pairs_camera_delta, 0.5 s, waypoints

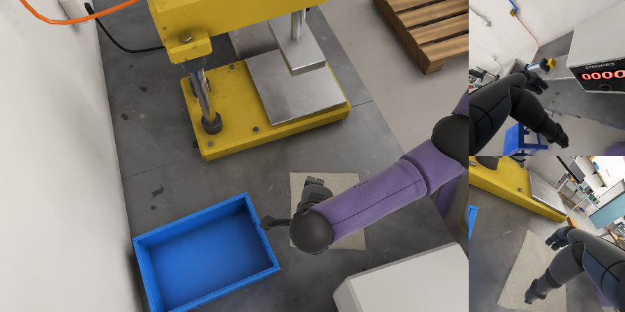R 159 114 816, 11 45 89, 32 -86 40, 83, tips 17 -11 104, 26 92 107, 7 92 107. L 528 207 527, 11 45 89, 47 -81 35, 83, tips 17 11 104, 26 -92 107, 7 -92 107. Camera 868, -11 -45 -89

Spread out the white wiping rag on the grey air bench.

R: position x=+11 y=-7 z=+5 rotation rx=-1.6 ry=-6.8 rz=-13.6 grip=-31 thumb thumb_x=-1 thumb_y=+19 thumb_z=+2 index index_x=+0 index_y=-20 index_z=+0 middle middle_x=+0 middle_y=-20 middle_z=+0 | L: position x=+0 y=+0 z=+0 rotation rx=+0.0 ry=-0.1 rz=+0.0
